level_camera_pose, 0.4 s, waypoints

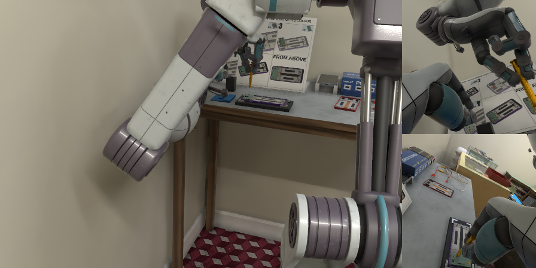R 184 318 1440, 11 99 -1, 81 -10 -58, 0, tips 22 46 153, 25 67 155, 9 56 78. L 96 347 1526, 44 36 82, 4 91 -42, 0, tips 22 -45 154, 25 -71 155, 9 -55 93. Base. Camera 1254, 1 37 93, 100 -3 0
R546579610511599499581490442000t500500500i500500500m500500500 L524587632544536582504591458000t500500500i500500500m500500500 B500500500

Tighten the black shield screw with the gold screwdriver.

R546580610510599496567491427000t504518493i503482493 L524587632544536582504591458001i500500501
